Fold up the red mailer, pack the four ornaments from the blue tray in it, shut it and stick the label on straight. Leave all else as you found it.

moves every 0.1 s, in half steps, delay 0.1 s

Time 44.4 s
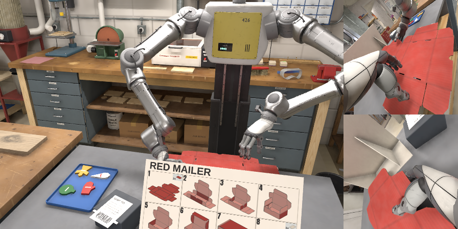C525 R514663457590520460456557430075t511505634i525596635m507597635r488597632e457580558 L580660501496598481582514555079t511496634i525401636m506402635r488401631e682573514

L477498513482526486500t500502500i500499500m500499500
L475502509481528491500m500499500
L476506503478528496500m500499500r500499500
L476508503477526498500
L476508505476526496500i500499500m500499500e475510492
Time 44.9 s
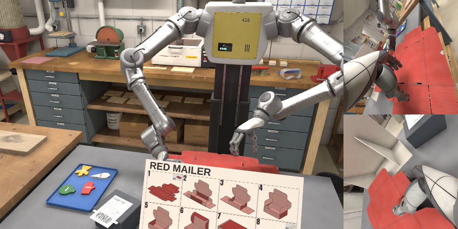C525 R514663457590520460456557430075t511505634i525596635m507597635r488597632e457580558 L573661502497593463594515530082t511498634i525400636m507400635r488400631e673572509

L472506506476528496500e470506490
L470504504477526498500t500501500i500499500m500499500r500499500e473508493
L472506504477526498500
L474508503476528496500t500501500i500499500m500499500r500499500
L476508503476528496500
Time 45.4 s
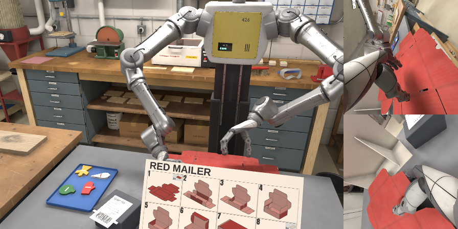C525 R514663457590520460456557430075t511505634i525596635m507597635r488597632e457580558 L565662503488582445599515501084t510499634i525399636m507399635r488399631e666575507

L476508503479524498500
L481520499485518498500
L488528495491510498500e484518500
L495520497e488512501
L500504500498502501500e496504501
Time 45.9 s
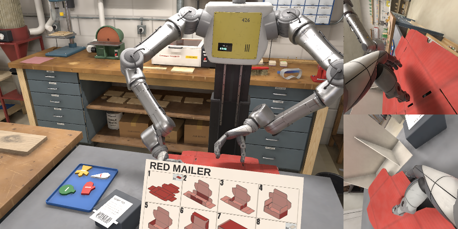C525 R514663457590520460456557430075t511505634i525596635m507597635r488597632e457580558 L559667502480574435598511482085t510499634i525399636m507399635r488398631e661579507

hold
hold
L499512496500498500500
L496526493500494500500
L497526497
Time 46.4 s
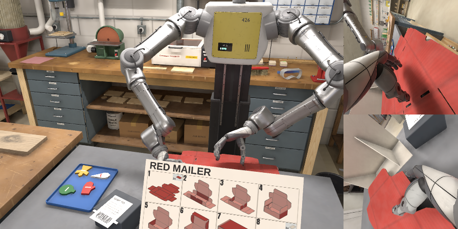C525 R514663457590520460456557430075t511505634i525596635m507597635r488597632e457580558 L559668501480573435598511482085t510499634i525399636m507399635r488398631e661580508

L500524500
L504522499e495514505
L504524501t500501500e495514505
Ri500501500 L504520501t500496500i500502500m500501500e497512505
Lt500491501i500505501m500503500
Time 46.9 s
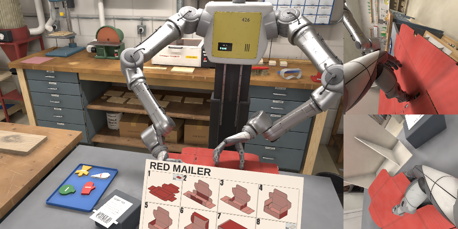C525 R514663458590520460456557430075t511505634i524596635m507597635r488597632e457580558 L559674500481573434598511484085t510500634i524398636m507399635r488398631e659585509

L504516501505500503500t500491501
Lt500493500i501505500m500501500
Ri501499500 Lt500494500i501504500
R505496503501498502500 Lt500496500m500499500
R519488515497488503500 Li501503500
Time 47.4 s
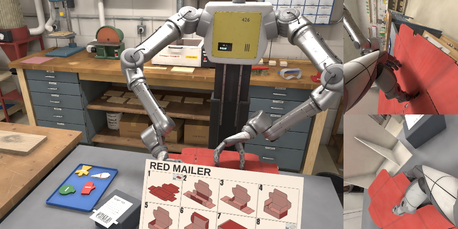C525 R514663458590520460457557430075t511505634i525597635m507597635r488597632e457580558 L559674500482573434598509484083t510499634i523398635m506401635r488398631e658584509

R535482530493480504500i501498500 Lt500497500i501502500m500498500
R540480547487482506500 Lt500498500
R541476559479488506500t500503500i500497501m500498500r500499500 Li502501501
R533474559473490508500t501505500i499498500m500495500r500495500 Lt500498501
R521472559469490509500t500507500i499494500m500498500r500494500
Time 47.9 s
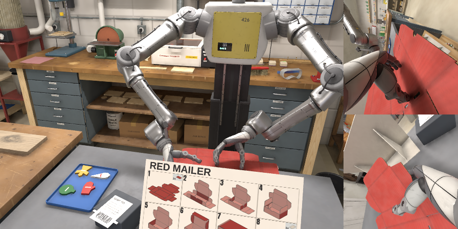C525 R522658469593521470463545419074t511507634i526599635m507595635r488596632e452579562 L559674500482573434598509484085t510500633i523399635m507399635r488398631e658584509

R513472563469492509500t501516500i499488501m500497500 Li502500500
R513474569469492509500t501525497i499482500m500495499 Lt500499500
R515478577467492509500t501526495i499482499m499493499
R517486583467492509500t498490501i500498500m500497501r500498500
R515496585467492509500m500500501
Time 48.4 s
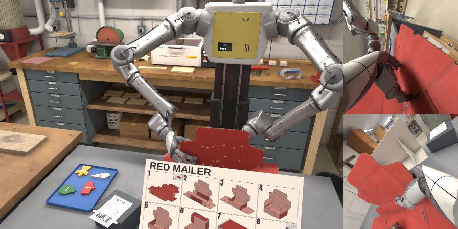C525 R524652484593521470466519408038t516533631i525585635m507588634r488591632e444580575 L559674500482573434598509484085t510500634i523399635m507399635r488398631e658584509

R515506585467490507500t497482502i500505500e490534553
R515522583467490507500i500502500
R515530575471492506500i500501500r501496499
R511522547482496503500i500499500r501495499
R504506513496500499500r500494499
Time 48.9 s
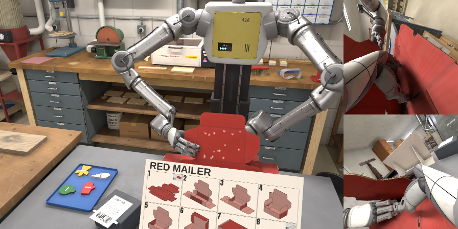C525 R528655507593521471474486405059t513514634i525589635m507589635r489592631e442589589 L559674500482573434598509483085t510500634i523399635m507399635r488398631e658584509

R496486470513502496500
R488472435529506492500r500495500e496460462
R486476419534508488500e500456448
R485486415535508490500
R471500417535508490500 Lt500499500
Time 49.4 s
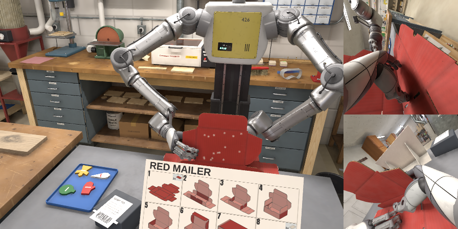C525 R525651494594520471469506405059t513514634i525588635m507588635r489587631e442585583 L559674500482573434598509484085t510500634i523399635m507399635r488398631e658584509

R451510429533508491500
R429512455526506495500r500501500
R414512482518504497500r500502500e488494518
R402512492512504499500r500502500e486490518
R404508498510504497500e488480508
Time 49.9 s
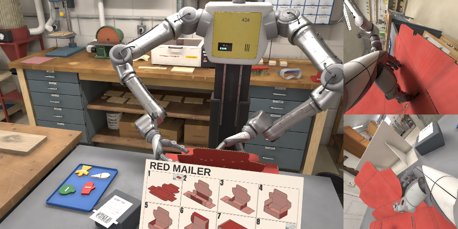C525 R508654481594520471466531411059t513514634i525588635m507588635r489588631e442581579 L559674500482573434598509484085t510500633i523398635m507399635r488398631e658584509

R429490528510504497500
R462472556508502498500
R484476546
hold
hold
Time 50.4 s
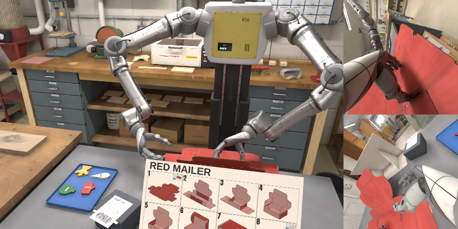C525 R494651489593520470465537414059t513514634i525588635m507588635r489588631e435573587 L559674500482573434598509483085t510500633i523399635m507399635r488398631e658584509

hold
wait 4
R504500499
hold
hold
hold
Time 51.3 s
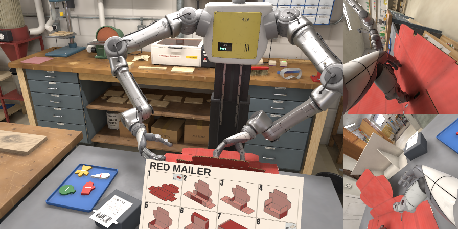C525 R494651489593520471465537414059t513514634i525588635m507588635r489588631e435573587 L559674500482573434598509484085t510500633i523398635m507399635r488398631e658584509

R502492508508494512500t500498500i500502500m500502500r500503500 L502512499515500502500
R500486515513488523500r500502500 L501510496527500499500
R499484517512484528500t499496500i500504500m500504500r500504500 L500510494531500498500
R503484518512480528500t500499500i500501500m500501500r500501500 L500510494530500496500
R508484521514480527500t499496500i500504500m500504500r500504500e491498525 L500512494530500496500
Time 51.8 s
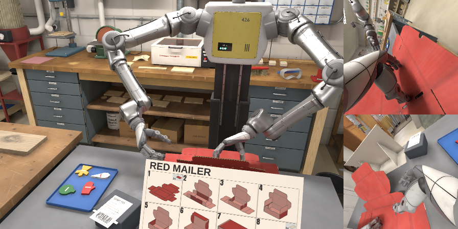C525 R493650492591537481467538414065t512511634i525591635m507592635r489592631e433567589 L559674499485583447599508485085t510500633i523399635m507399635r488398631e657579506

R505482519514482529500t500499500i500501500m500501500r500501500e491512536 L500512494530502496500
R500484521512482530500t499496500i500504500m500504500r500504500e494490510 L500514494530502496500
R503486518510482528500t500498500i500501500m500501500r500502500e497470488 L500514492528502496500
R507488517511482526500t499495500i500504500m500504500r500505500e498466484 L500514492528502494500
R507486517511480526500t500498500i500501500m500501500r500501500 L500514492528502494500
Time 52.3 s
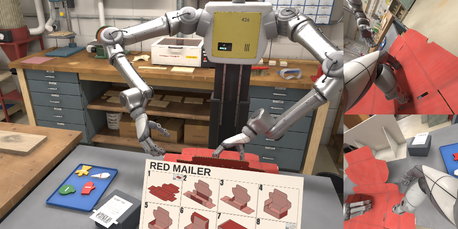C525 R493647499579561502471540413072t511507634i525595635m507595635r489596631e431563593 L558674499491595470599505486086t510501633i523400635m507399635r488398631e654571503

R507488517508480527500t499496500i500504500m500504500r500504500 L500514492528502494500
R513490517504480528500t500498500i500502500m500502500r500502500 L500516494528504494500
R524498520499478525500t499496500i500505500m500505500r500505500 L500514494528504494500
R535506521490478524500t500498500i500502500m500502500r500502500 L502514493526504495500
R540512524486478523500t499497500i500503500m500504500r500503500
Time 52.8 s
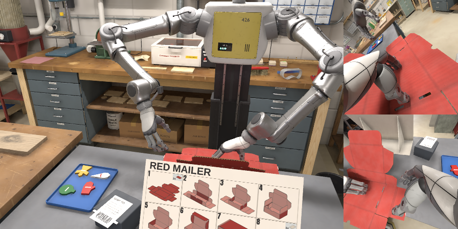C525 R495646504561577517477537410081t511503634i525599636m507599635r489600631e431558590 L558674498497600493599502486086t510501633i523400635m507399635r488398631e649567501

R542512526483478521500i500502500 L502514499504502501500
R547512526481480520500t500497500i500503500m500503500r500503500
R547514528481482520500m500502500
R548516532479484520500t500498500i500503500m500502500r500502500
R551516535476486519500t500498500m500502500r500502500
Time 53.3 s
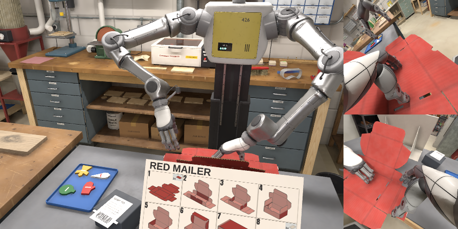C525 R506650511538592511490516402090t510498634i525604636m507604635r489605631e432568593 L558674497498600500599502486086t510501633i525399636m507399634r488398631e648567500

R554516539474490518500t500498500i500502500m500502500r500503500
R559518540471494516500t500498500i500502500m500502500
R561520541469500515500t500497500i500502500m500503500r500502500e533592536
R562520543468504511500i500502500r500502500e543596542
R560520543469508509500t500498500i500502500m500503500r500503500e551596548
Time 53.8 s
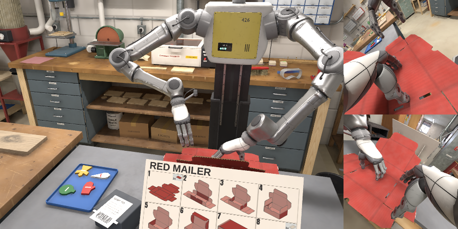C525 R519654520523597490495491401097t509494634i525608636m507607636r489608631e437589602 L558674497498600500599502486086t510501633i525399636m507399634r488398631e648567500

R557522542470514511500t500498500i500502500
R555524541472516510500t500498500i500502500m500502500r500502500
R554526537472516510500m500502500r500502500
R551526535472518512500t500498500i500501500m500502500r500502500e575578539
R547522533476518511500
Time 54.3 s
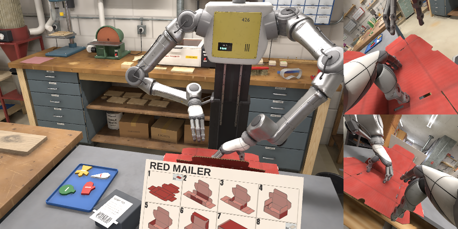C525 R534659530509590458485459410104t509491633i525611635m507611636r489612631e454615616 L558674497498600500599502486086t510501633i525399636m507399634r488398631e648567500

R530512519486510508500
Ri500501500
R502504499
hold
hold
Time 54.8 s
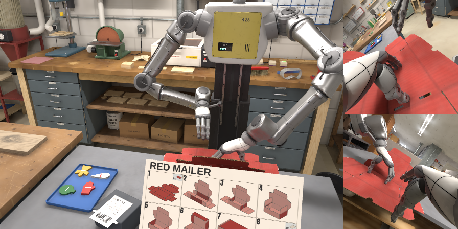C525 R538661533502586449481450415104t509490633i525611635m507612636r489613631e464623620 L558674497498600500599502486086t510501633i525399636m507399634r488398631e648567500

hold
R500500500
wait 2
R500500500
Ri498501499m499493500r500499500
Ri496501499m498468494r499480500
Ri494502499m499444471r499445485
Ri494504498m501449452r500436453
R500500500i498504498m500472459r501459444
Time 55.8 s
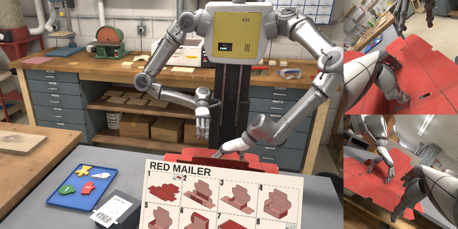C525 R538661533502586450481451415086t509490633i521609636m507574626r488584629e464623620 L558674497498600500599502486086t510501633i525399636m507399634r488398631e648567500

Ri498503499m501492477r502489461
Ri498503499m501499491r501500486
Ri498503499m500500495r500500496
R502502499t501505501i499498501
R502510501498500501500t501506502i500497501r500500499
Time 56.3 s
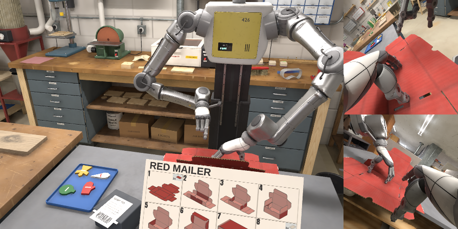C525 R538661533502586450481451415073t509490633i516612634m507547581r489543572e464623620 L558674497498600500599502486086t510501633i525399636m507399634r488398631e648567500

R503516503t500514502i500489503m500500498r500500497
R504520505496500499500t501503500i500496500m501500500r501500500
R505522505t501502499i500496499m500500501r500500501
R505522505496500501500t501502499i500497499
R505522505i500495499
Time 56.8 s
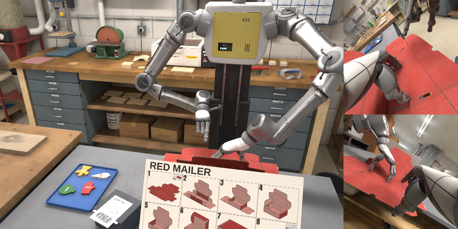C525 R539665533502585447481449416059t510499634i516602637m507547580r490543571e465624622 L558674497498600500599502486086t510501633i525399636m507399634r488398631e648567500

R504522505498500501500t501506500i500493499
R503522503498500501500t501505500i500492499e503502497
R502522501496500501500t501507500i500491500e505502495
R504522499t502508500i500495500e507504496
R502526493498500501500t502510500i500495500e509506493
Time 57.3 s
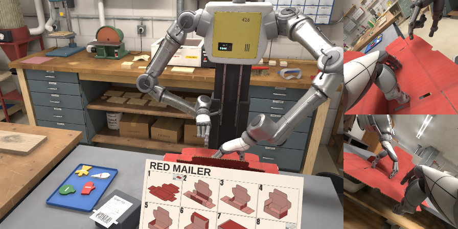C525 R540671534501584445482446418047t511507634i516592635m506547580r489543572e467626622 L558674497498600500599502486086t510501633i525399636m507399634r488398631e648567500

R500528485498500501500t501503500i500495500
R498518478t501502500i500495500
R497504474t500501500
R495500474
R496496478t501502500
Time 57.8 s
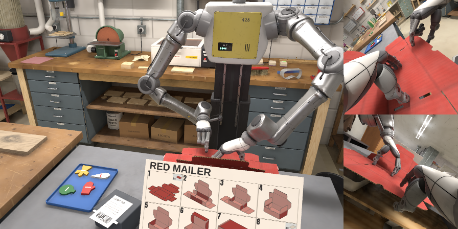C525 R540676530501583444482445419034t513515634i517583635m506547580r489543572e469627619 L558674497498600500599502486086t510501633i525399636m507399634r488398631e648567500

R496476487t500501500i500498500
R496454493t500507499i500491499m500500498r500500498e485490492
R495446491t500504500i500496500m500500499r500500499e482488488
R495448483t501511499i501492499m500500497r500500497e487490485
R494454472t500503500i499506500m500500501r500500501e490490480
